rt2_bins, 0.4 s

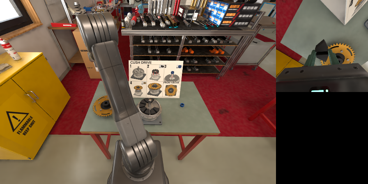R 572 213 149, 0 1 -100, -72 -69 -1, 39. Base. Head 0 45. Camera -87 1 693, 71 0 -71, 0 -100 0

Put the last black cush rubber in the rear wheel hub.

0 83 88 150 128 127 179 186 128 128 128 128 128
